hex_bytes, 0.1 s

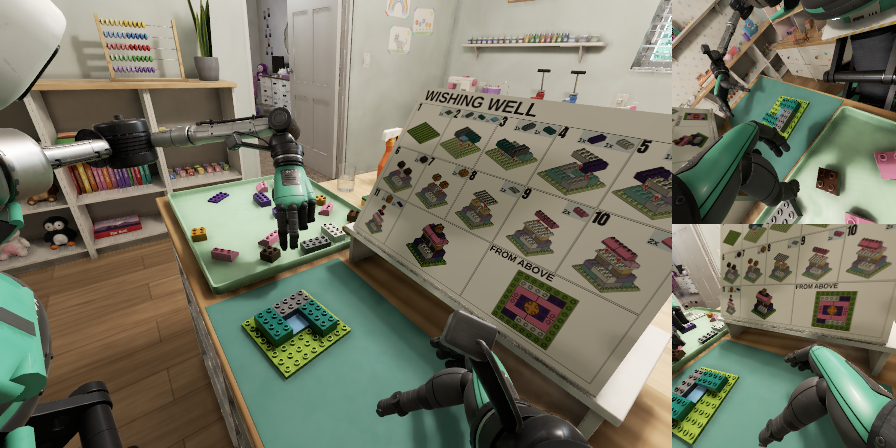R 109 329 232, -49 72 50, 72 0 70, 96, tips 15 -12 123, 21 106 124, 4 106 125, -13 107 122, -28 104 102. L -88 317 524, 0 100 0, -25 0 97, 42, tips 15 -18 125, 23 -75 126, 6 -75 126, -10 -40 66, -22 -39 59. Camera 393, 2 48 88, 100 -4 0

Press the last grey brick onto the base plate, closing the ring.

80080180080080080000080080080080080080080080080080080080080080080073A88D82180A8047438F8800800800800800800800800800800800800800800800
